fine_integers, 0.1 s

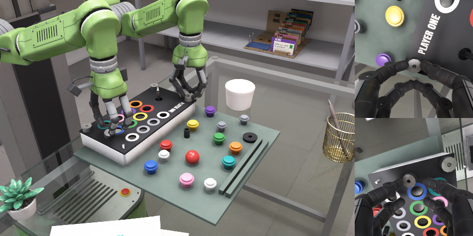R 389 -112 82, 0 0 -100, -96 28 0, 31, tips 18 -24 147, 18 23 147, -18 24 147, -18 -24 147. L 460 139 71, 0 0 -100, -97 -25 0, 16, tips 18 16 145, 18 -16 145, -18 -4 145, -18 5 145. Base. Camera 912 -600 551, -47 69 -55, 84 55 -2
38924,-11199,8241,18819,-25131,17,3101,1827,-2366,14689,1842,2335,14660,-1842,2355,14703,-1842,-2353,14695,46038,13852,7122,-24801,19277,64,1617,1800,1628,14533,1842,-1589,14513,-1842,-445,14546,-1842,457,14536,0,0,0

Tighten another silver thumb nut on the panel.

38882,-11238,8268,18821,-25127,-2,3169,1827,-2389,14695,1842,2383,14694,-1842,2333,14714,-1842,-2333,14706,46041,13869,7104,-24801,19276,68,72,1814,-916,13223,1842,1989,12400,-1842,3141,11911,-1842,-3120,11910,6,-10,-1
